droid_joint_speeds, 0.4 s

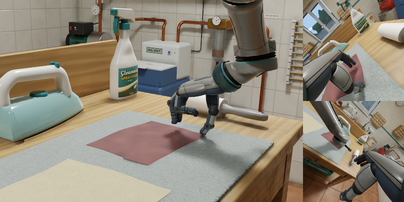R joints 144 40 64 125 82 64 -142, 433 0 1119, 0 0 -100, 88 48 0, 93, tips 15 -10 122, 21 103 119, 4 105 123, -13 105 119, -28 101 98. L joints 118 37 39 100 33 72 -89, 634 247 913, 16 11 -98, -83 -53 -19, 54, tips 15 -13 122, 24 -82 123, 6 -82 123, -9 -31 78, -19 -32 71. Torso joints 816. Camera -117 665 1197, 89 -38 -26, -39 -92 2

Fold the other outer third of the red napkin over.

[-0.01, -0.01, 0.00, -0.01, 0.00, 0.00, 0.00, 0.00, 0.000, 0.000, 0.000, 0.000, 0.000, 0.000, 0.000, 0.000, 0.000, 0.000, 0.000, 0.000, 0.000, 0.000, 0.000, 0.04, 0.07, 0.08, -0.22, 0.43, -0.16, -0.44, 0.41, 0.000, 0.000, 0.000, 0.000, 0.000, 0.000, 0.000, 0.000, 0.000, 0.000, 0.000, 0.000, 0.000, 0.000, 0.000, 0.000]
